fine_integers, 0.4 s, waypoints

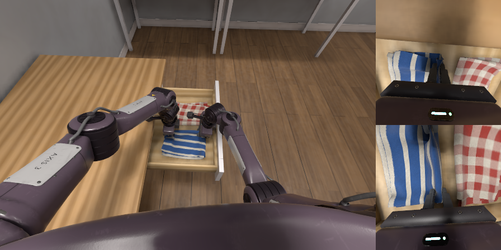R 555 -108 723, 16 23 -96, 98 -16 13, 18. L 576 38 722, 14 6 -99, 98 -15 13, 7. Base. Head -6 57. Camera 126 -8 1475, 53 -5 -84, -10 -100 0
55503,-10815,72262,-23100,-19856,-4221,1793,57602,3784,72218,23387,20138,2261,717,0,0,0,-988,9986

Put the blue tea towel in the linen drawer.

55680,-10818,72245,-23128,-19924,-4236,2620,57858,3795,72164,23326,20146,2346,3419,-2,3,1,-980,9984
